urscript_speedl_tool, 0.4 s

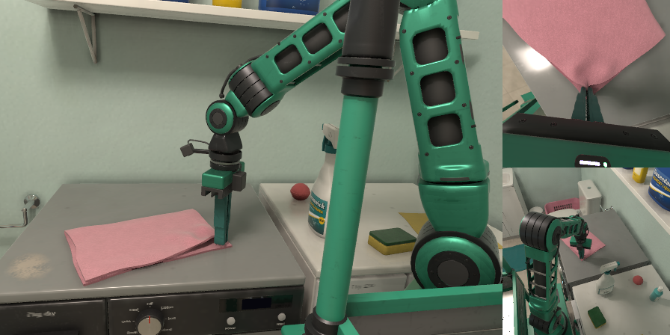R -41 393 761, 0 100 0, 32 0 95, 3. Camera 1266, 2 28 96, 100 -7 0

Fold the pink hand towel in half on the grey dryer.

speedl(in_tool([-0.017, 0.005, -0.007, 0.00, 0.00, 0.00]), a=5)
rq_move(254)
